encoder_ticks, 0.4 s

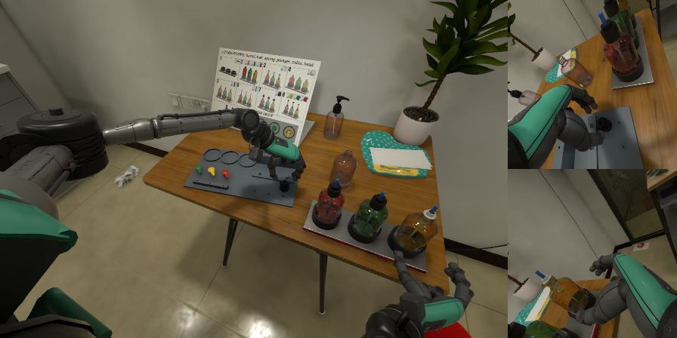R joints 7 33 -57 117 120 92 -7, 432 -161 837, 96 11 -26, 11 -99 0, 76, tips 15 1 124, 24 92 125, 7 92 126, -10 40 66, -21 39 60. L joints 77 52 -88 84 100 -44 -36, 558 183 820, 0 0 -100, -52 85 0, 41, tips 15 -19 124, 24 -75 126, 7 -74 126, -10 -40 66, -21 -39 60. Torso joints 249. Base. Head 27 39. Camera 128 39 1303, 61 35 -71, 45 -89 -5
2131,2426,1399,3381,3411,3097,1968,76,15,1,124,24,92,125,7,92,126,-10,40,66,-21,39,60,2929,2636,1050,3008,3191,1550,1639,41,15,-19,124,24,-75,126,7,-74,126,-10,-40,66,-21,-39,60,249,0,0,2048,2354,2491

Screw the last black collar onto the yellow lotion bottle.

2132,2425,1399,3380,3410,3098,1967,76,15,1,124,24,92,125,7,92,126,-10,40,66,-21,39,60,2916,2632,1053,2993,3197,1556,1620,41,15,-19,124,24,-75,126,7,-74,125,-10,-40,65,-21,-39,60,249,0,0,2048,2354,2491
